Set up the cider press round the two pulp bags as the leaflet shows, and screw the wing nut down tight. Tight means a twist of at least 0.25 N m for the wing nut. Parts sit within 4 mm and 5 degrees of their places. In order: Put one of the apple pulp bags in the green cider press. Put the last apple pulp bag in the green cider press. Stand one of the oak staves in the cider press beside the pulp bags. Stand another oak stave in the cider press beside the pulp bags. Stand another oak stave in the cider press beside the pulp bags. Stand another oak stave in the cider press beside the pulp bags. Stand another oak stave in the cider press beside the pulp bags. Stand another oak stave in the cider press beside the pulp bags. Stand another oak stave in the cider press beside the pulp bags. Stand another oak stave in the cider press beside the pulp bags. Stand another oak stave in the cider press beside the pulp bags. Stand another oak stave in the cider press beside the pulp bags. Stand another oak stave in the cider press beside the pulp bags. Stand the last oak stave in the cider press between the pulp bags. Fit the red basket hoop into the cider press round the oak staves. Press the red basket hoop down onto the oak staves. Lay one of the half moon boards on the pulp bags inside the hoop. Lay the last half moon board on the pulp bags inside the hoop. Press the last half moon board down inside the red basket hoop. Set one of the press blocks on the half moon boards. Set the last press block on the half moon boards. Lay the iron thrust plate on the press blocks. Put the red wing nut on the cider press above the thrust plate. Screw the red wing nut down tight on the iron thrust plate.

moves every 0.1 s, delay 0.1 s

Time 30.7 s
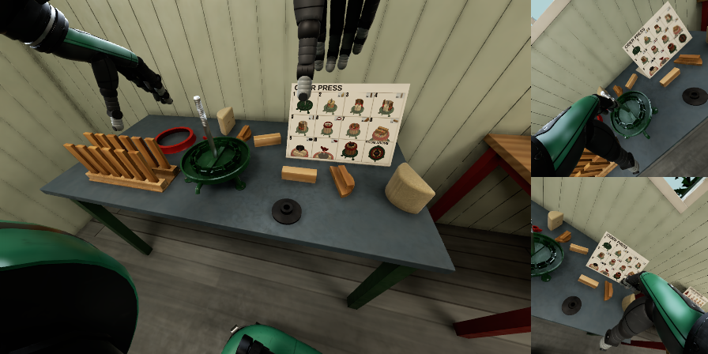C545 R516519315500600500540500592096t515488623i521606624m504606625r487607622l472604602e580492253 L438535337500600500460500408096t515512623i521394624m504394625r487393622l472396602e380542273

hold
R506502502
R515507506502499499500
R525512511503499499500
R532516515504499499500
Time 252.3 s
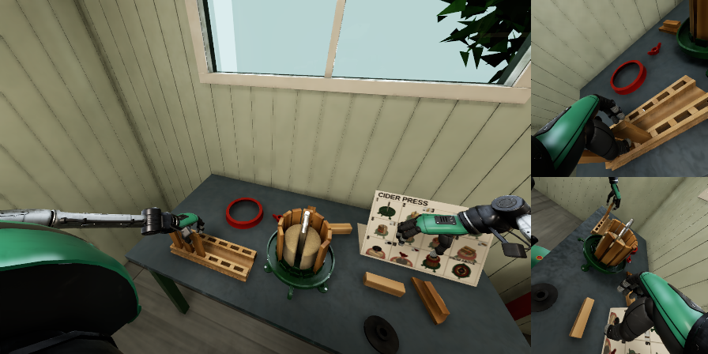C536 R617624328500600500415500552066t515506624i521587626m504587626r487587622l473589609e605570244 L432651360500600500464500407036t515479624i524428625m506428625r490459566l479461560e386545287

Lm500505500
Lt500496500i500504500m500505500
Lt500496500i500504500m500505500
Lt500496500m500505500
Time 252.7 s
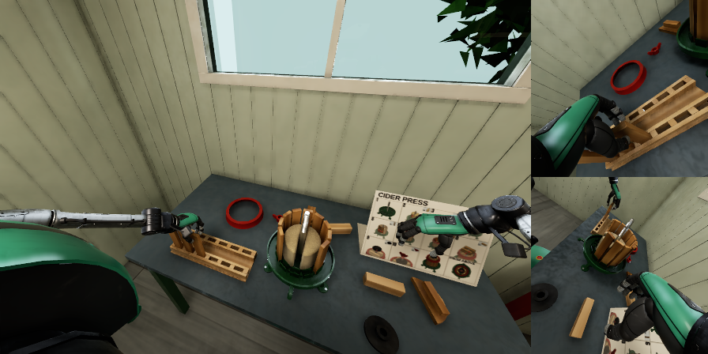C536 R617624328500600500415500552066t515506624i521587626m504587626r487587622l473589609e605570244 L432651360500600500464500407025t515473624i524433625m506434625r490459566l479461560e386545287

Lt500496500i500504500m500505500
Lt500496500i500504500m500505500
Lt499496500i500504500m500505500
Lt499496500i500504500m500505500
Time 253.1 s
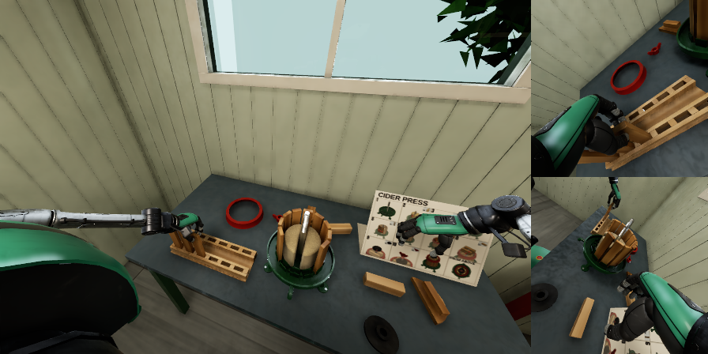C536 R617624328500600500415500552066t515506624i521587626m504587626r487587622l473589609e605570244 L432651360500600500464500407015t516468624i524437625m506440625r490459566l479461560e386545287

Lt500501500i500504500m500501500
Li500504500m500500499
Li500504500
Li500505500
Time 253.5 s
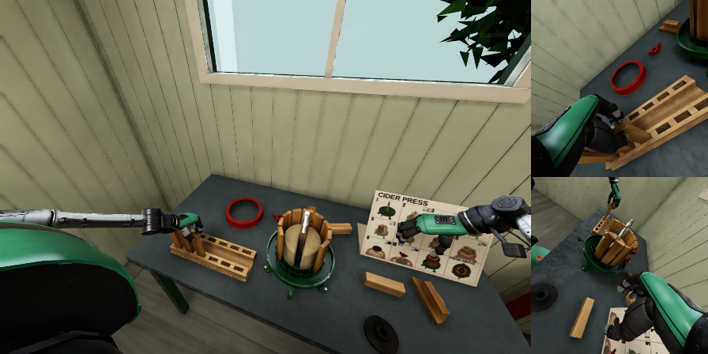C536 R617624328500600500415500552066t515506624i521587626m504587626r487587622l473589609e605570244 L432651360500600500464500407013t515469625i524442625m506441625r490459566l479461560e386545287

Lt500493498i499501499m500503499
L500498500t501484496i499504498m499506498r500500497l500500498
L500492500t502477492i498507496m499509496l501500497
L500483500i498510496m499510495r500500497
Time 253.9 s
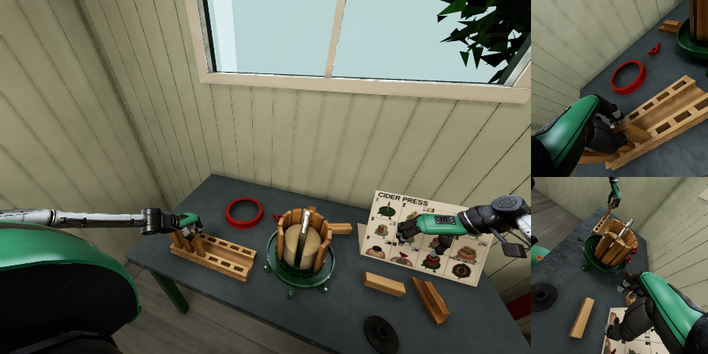C536 R617624328500600500415500552066t515506624i521587626m504587626r487587622l473589609e605570244 L432650360500600500464500407010t515467624i524442625m506442625r490459565l478461558e386545287

L500474500m500511495r500500497l501499497
L500468500i498511496
L500466499r500500497l500500498
L502467498r500499497l500500498
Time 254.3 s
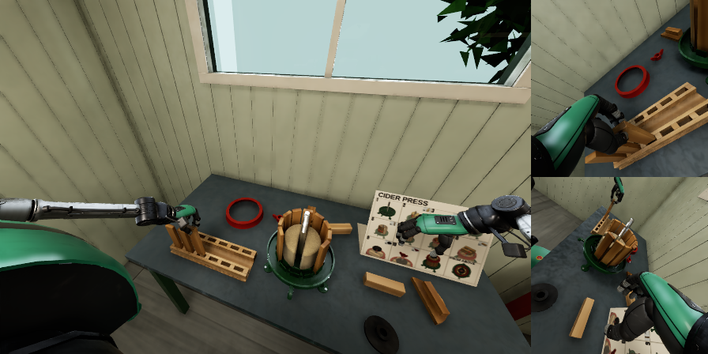C536 R617624328500600500415500552066t515506624i521587626m504587626r487587622l473589609e605570244 L432639360500600500464500407009t515466624i523442625m507443625r490459561l479460555e385538285

L507472496499499500500
L514478494499498499500r500499497l500499498e497493493
L524486491500497499500
L534491487500495499500
